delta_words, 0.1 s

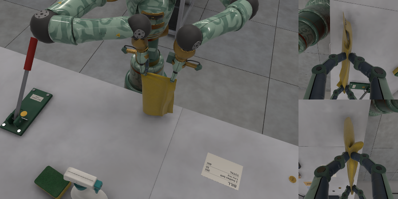R 13 595 543, 13 99 -4, 28 0 96, 0, tips 0 -3 97, 0 8 97. L 98 595 518, -13 99 4, -28 0 -96, 0, tips 0 5 96, 0 -6 97. Camera 825, 3 81 59, 100 -4 0

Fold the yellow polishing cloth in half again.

R right 0t500523484i500470478 L down 1 tipaway 0 close 1t500480486i500529478
